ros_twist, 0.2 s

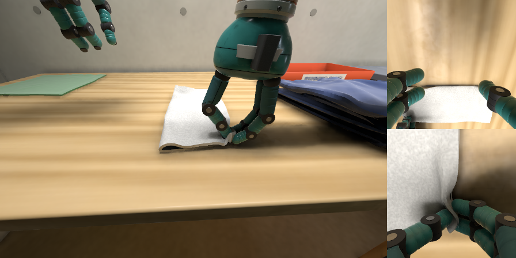R 386 -61 20, 0 9 -100, -3 -100 -9, 0, tips 0 -7 142, 12 8 145, -12 8 145. L 494 168 151, 6 -14 -99, 100 1 6, 60, tips 0 39 146, 12 -38 146, -12 -38 147. Base. Head 0 32. Camera 188 0 150, 85 0 -53, 0 -100 0

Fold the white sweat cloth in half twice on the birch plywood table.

right_twist: {linear: {x: 0.004, y: 0.011, z: 0.046}, angular: {x: -0.04, y: 0.00, z: -0.05}}
right_gripper: {position: 0.000}
right_thumb: {thumb_x: 0.000, thumb_y: 0.000, thumb_z: 0.000}
right_index: {index_x: 0.000, index_y: 0.000, index_z: 0.000}
right_middle: {middle_x: 0.000, middle_y: 0.000, middle_z: 0.000}
left_twist: {linear: {x: 0.000, y: 0.000, z: 0.000}, angular: {x: 0.00, y: 0.00, z: 0.00}}
left_gripper: {position: 0.060}
left_thumb: {thumb_x: 0.000, thumb_y: 0.000, thumb_z: 0.000}
left_index: {index_x: 0.000, index_y: 0.000, index_z: 0.000}
left_middle: {middle_x: 0.000, middle_y: 0.000, middle_z: 0.000}
cmd_vel: {linear: {x: 0.000, y: 0.000}, angular: {z: 0.00}}
head: {pan: 0.00, tilt: 0.00}
